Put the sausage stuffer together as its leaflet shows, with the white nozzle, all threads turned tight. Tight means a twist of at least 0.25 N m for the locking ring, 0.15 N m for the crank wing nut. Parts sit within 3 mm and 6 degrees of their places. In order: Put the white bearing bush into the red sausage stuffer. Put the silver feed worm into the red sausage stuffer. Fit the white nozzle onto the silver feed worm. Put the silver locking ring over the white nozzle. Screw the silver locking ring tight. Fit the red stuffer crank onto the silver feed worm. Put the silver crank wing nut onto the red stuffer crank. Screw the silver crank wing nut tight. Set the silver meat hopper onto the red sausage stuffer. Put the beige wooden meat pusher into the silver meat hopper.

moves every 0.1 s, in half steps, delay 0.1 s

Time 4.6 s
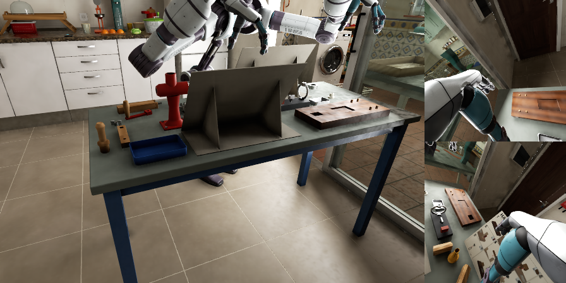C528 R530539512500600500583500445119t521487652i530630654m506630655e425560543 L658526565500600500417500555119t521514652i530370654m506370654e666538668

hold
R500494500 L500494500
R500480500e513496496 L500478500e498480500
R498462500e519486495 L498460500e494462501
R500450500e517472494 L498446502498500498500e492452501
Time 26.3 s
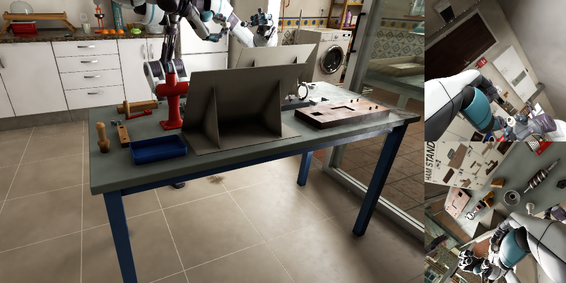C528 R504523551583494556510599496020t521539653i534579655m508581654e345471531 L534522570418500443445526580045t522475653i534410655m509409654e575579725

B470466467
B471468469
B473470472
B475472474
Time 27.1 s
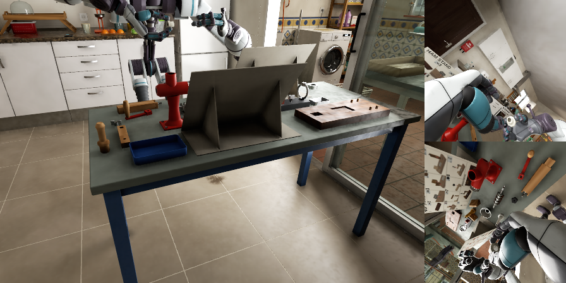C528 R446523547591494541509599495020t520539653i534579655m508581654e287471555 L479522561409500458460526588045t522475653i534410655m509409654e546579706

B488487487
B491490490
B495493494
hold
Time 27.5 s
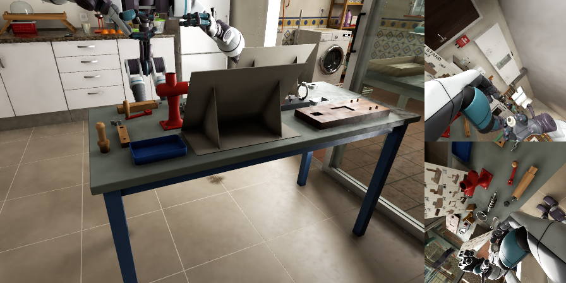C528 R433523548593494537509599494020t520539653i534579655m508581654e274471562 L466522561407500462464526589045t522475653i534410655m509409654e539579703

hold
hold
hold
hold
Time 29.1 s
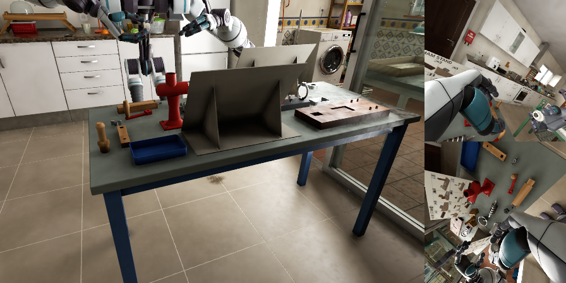C528 R423525545593495537512598483020t520539653i534579655m508581654e264476569 L468532553419543460464516592060t522482653i534402655m509401654e548568690

R464508487487500496500 L506528466529490454500
R466508487487500496500 L506530466529490453500
R468506490487500496500 L506532468529490453500
R466506489487500496500 L505538470531488455500
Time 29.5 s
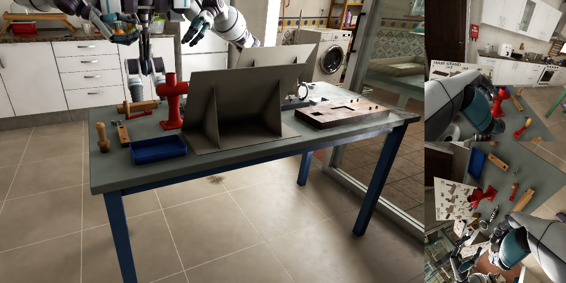C528 R416526542592496538515595473020t520539653i534579655m508581654e258482575 L471540546442575468461509591062t522483653i534401655m509401654e551560670

R463506491486502498500 L504546468531488455500
R464508489487502496500 L504558468529490453500
R464508489487500496500t504532488 L504572468529492454500
R466508489487500496500 L503590471524492463500e473496437
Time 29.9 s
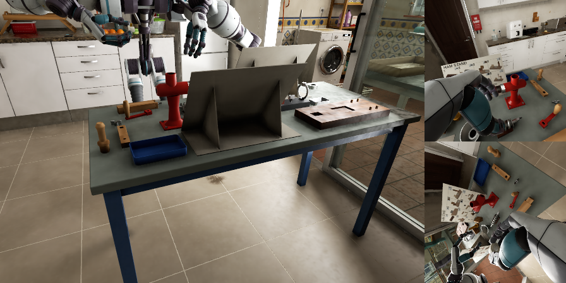C528 R408528540593498538517591463020t520539653i534579655m508581654e252489582 L474551540472594483455503589062t522483653i534401655m509401654e548554648

R468506488487500496500 L501600475519494472500e476510463
R468506490487500496500 L503604482512496481500e479524485
R468508490487500496500 L502604486508498488500e483530501
R466508489487500496500 L499604489505498489500e483534507
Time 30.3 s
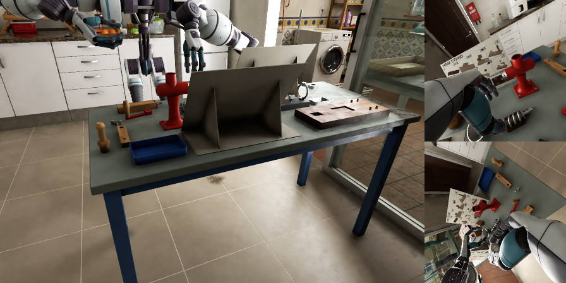C528 R400529537592499538520586454020t521539653i534579655m508581654e247496589 L476571535494600496451500587062t522483653i534401655m509401654e543556639

R468506490489500496500 L499594491505498491500e483530507
R479506493492500498500 L499562497504500495500
hold
hold
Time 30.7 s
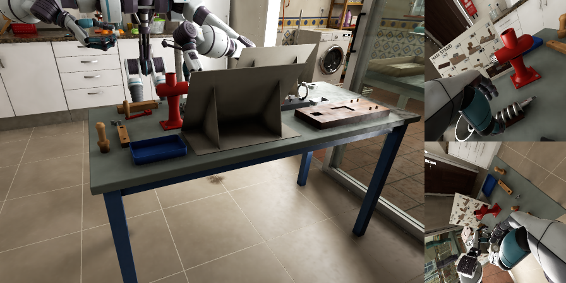C528 R394531535592500538522582447020t521539653i534579655m508581654e243501595 L476590534500600500450500586062t522483653i534401655m509401654e539561640

hold
R500500500 L497528501
L495552503
L494562505
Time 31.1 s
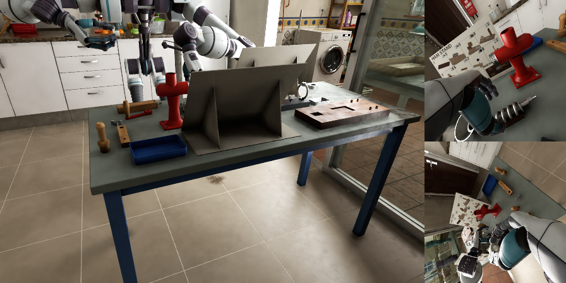C528 R394531535592500538522582447020t521539653i534579655m508581654e243501595 L476592534500600500450500587062t522483653i534401655m509401654e539562641

L495552503
L497542501e497512510
L500530500e500506506
L500516500
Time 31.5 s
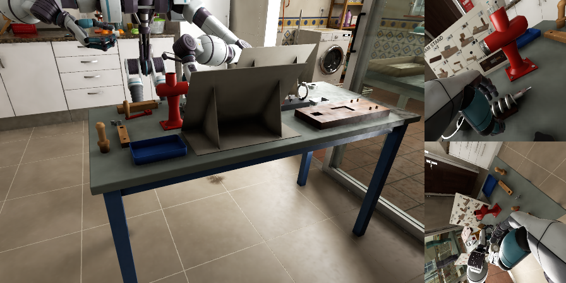C528 R394531535592500538522582447020t521539653i534579655m508581654e243502595 L475603534500600500450500587062t522483653i534401655m509401654e538567644

L499506502
hold
hold
Lt500496500i500502500m500502500
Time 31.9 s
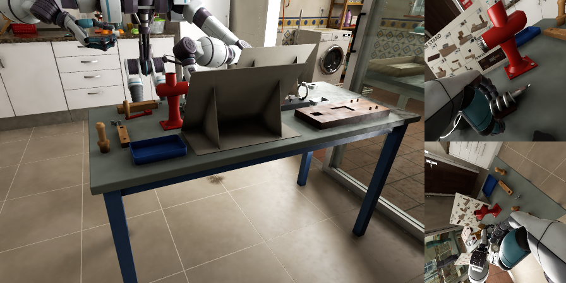C528 R394531535592500538522582447020t521539653i534579655m508581654e243502595 L475605534500600500450500587062t522483653i534401655m509401654e538567644

Lt500493500i500505500m500505500
hold
Lt500495500i500506500m500505500
Lt500496500i500506500m500505500
Lt500496500i500506500m500505500
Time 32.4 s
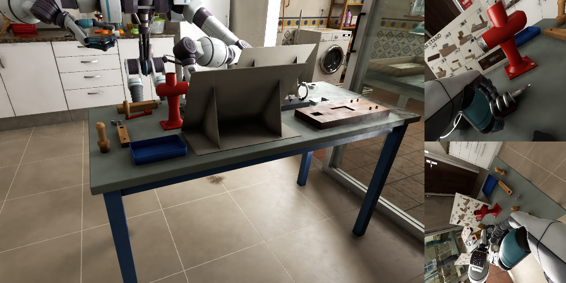C528 R394531535592500538522582447020t521539653i534579655m508581654e243502595 L475605534500600500450500587050t522477653i534406655m509406654e538567644

Lt500496500i500506500m500505500
Lt500496500i500506500m500505500
Lt500496499i500501499m500505500
Lt499496500m500499500
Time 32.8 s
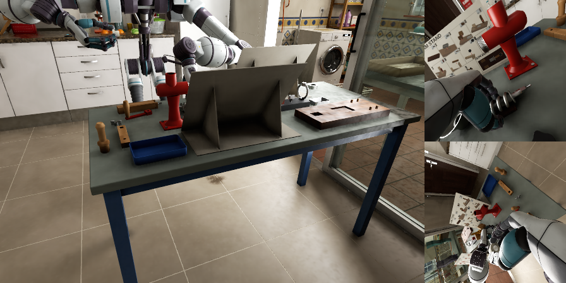C528 R394531535592500538522582447020t521539653i534579655m508581654e243502595 L475605534500600500450500587040t522472653i534412655m509412654e538567644

Lt499496500m500498500
Lt500497499i500503499m500503499
Lt501485496i499510499m499510498
Lt503473491i498516497m499516495
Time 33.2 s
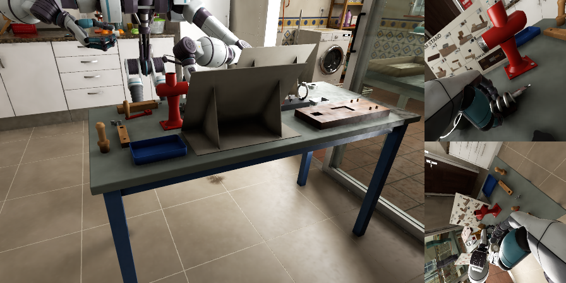C528 R394531535592500538522582447020t521539653i534579655m508581654e243502595 L475605534500600500450500587035t521469653i534413654m509413654e538567644

Lt503469490i498516496m499516495
Lt503468490i498517496m499516495
Lt503469490
hold
Lm500516494
L500494500
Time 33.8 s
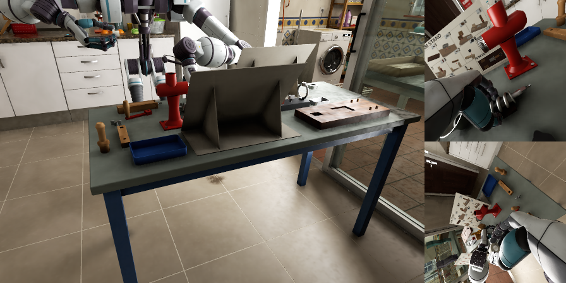C528 R394531535592500538522582447020t521539653i534579655m508581654e243502595 L475605534500600500450500587032t521467653i533415655m508415655e538567644

L499462502
L501426503
L501402504e513464477
L501400511500502500500e515458478
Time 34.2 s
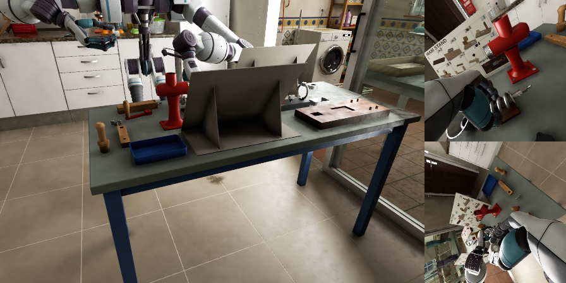C528 R394531535592500538522582447020t521539653i534579655m508581654e243502595 L475595535500600500450500587032t521467653i534415655m509415654e538565643

Rt505532487i496482494m500485494 L508400521e521458488
L518400531502504501500e527458500
L528402546502506501500e536454518
L535406561502506501500e542452534
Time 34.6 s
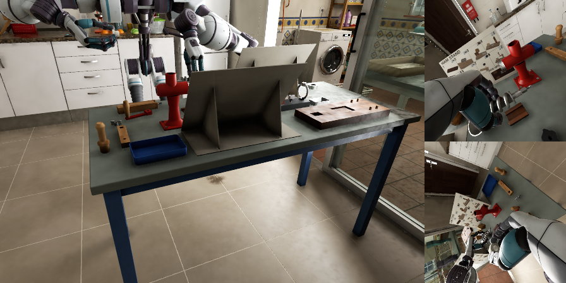C528 R394531535592500538522582447021t522539653i533580655m509581654e243502595 L478574540500600500452500588032t521467653i534415655m509415654e543557641

L541408571500506500500e546452546
L544408574500506500500e547450552
L543406570502506501500e543444551
L542402566502506501500e541440550
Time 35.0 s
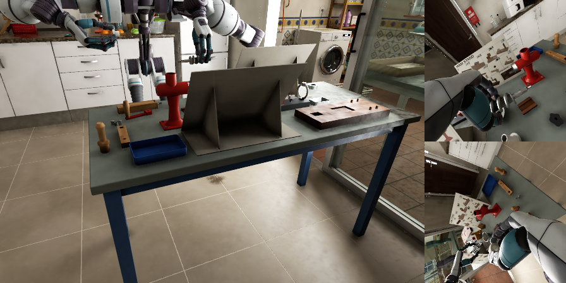C528 R394531535592500538522582447021t522539653i533580655m509581654e243502595 L487555555500600499456501590032t521467653i534415655m509415654e552547650

L542406566502506501500e542430555
L544410568502506501500e546412569
L543408570502506501500e540414573
L540414567502506501500e529434570
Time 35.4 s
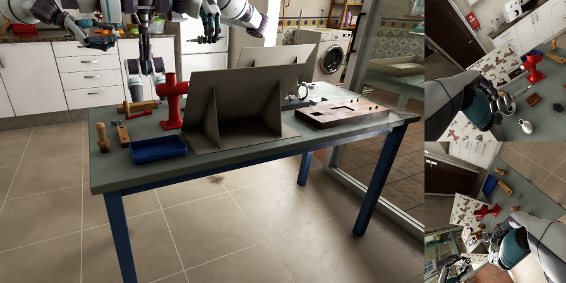C528 R394531535592500538522582447021t522539653i533580655m509581654e243502595 L496536569500600499460501592032t521467653i534415655m509415654e562531663

Rt502532487 L525446541
L508480513
L501496498
hold
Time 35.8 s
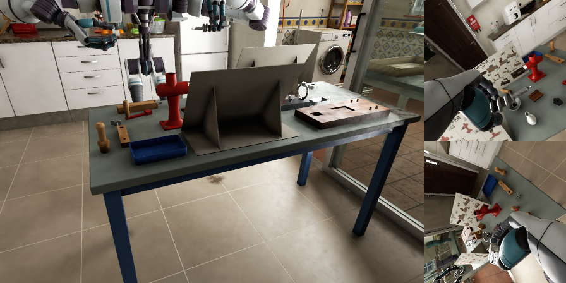C528 R394531536592500538522582447021t521539653i533580655m509581654e243502595 L500527577500600500462500593032t521467653i534415655m509415654e565523673

hold
hold
hold
L501498503
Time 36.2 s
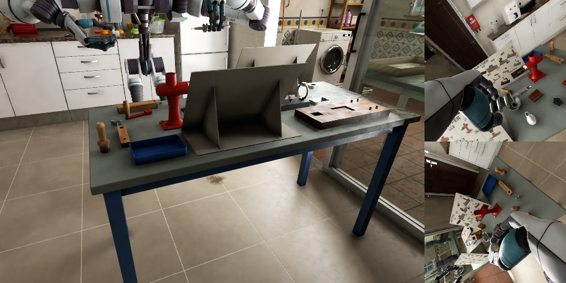C528 R394531535592500538522582447021t521539653i533580655m509581654e243502595 L500526577500600500462500593032t521467653i534415655m509415654e565523672

hold
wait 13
Rt502532487
Re499506502
hold
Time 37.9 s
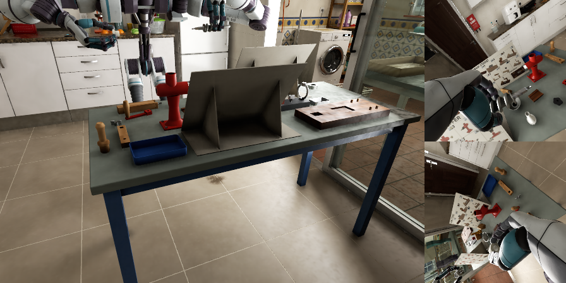C528 R394531535592500538522582447021t521539653i533580655m509581654e243502595 L500527577500600500462500593032t521467653i534415655m509415654e565522673

Re500500500
Re500496500
Re500498500
Re500500500
